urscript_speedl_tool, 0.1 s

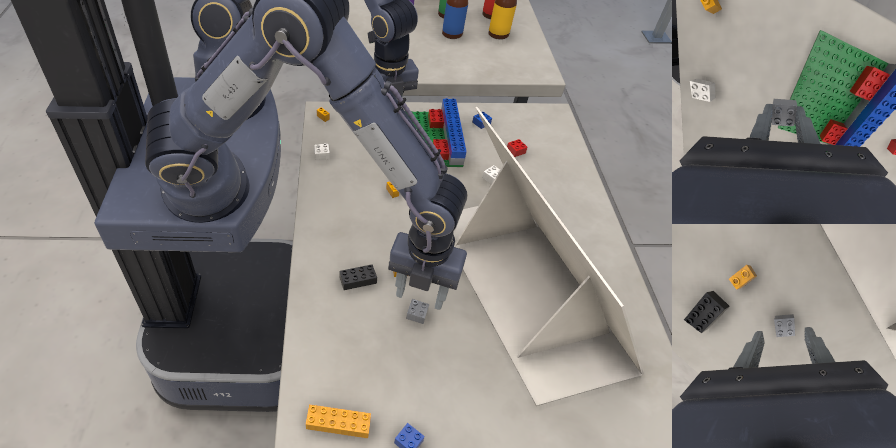R 140 793 546, 0 100 1, 93 1 -36, 56. L 109 768 1009, -1 100 0, 97 1 25, 30. Base. Camera 851, 0 75 67, 100 0 0

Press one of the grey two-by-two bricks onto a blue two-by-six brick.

speedl(in_tool([0.000, 0.000, 0.000, 0.00, 0.00, 0.00]), a=5) # right
rq_move(124) # right
speedl(in_tool([0.056, 0.173, -0.023, -0.02, -0.01, 0.26]), a=5) # left
rq_move(254) # left
set_base([0.000, 0.000, 0.00])
